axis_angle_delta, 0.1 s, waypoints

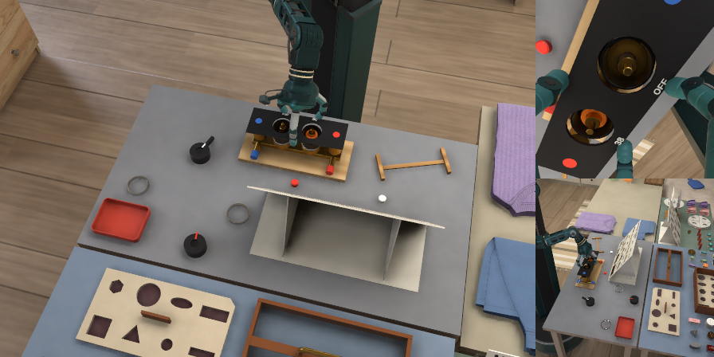R 207 221 110, -1 0 -100, -79 -61 1, 100, tips 0 -69 152, 46 26 153, -46 27 153. Base. Camera 807 928 1321, -30 -43 -85, -79 61 -3

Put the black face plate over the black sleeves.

position: 0.0 0.1 -0.3; rotation: 0.31 -0.95 0.02 0.2; gripper: 8.5; thumb: 0.0 1.8 0.1; index: -0.7 -1.0 -0.1; middle: 0.6 -0.9 -0.1
base: 0.0 0.0 0.0
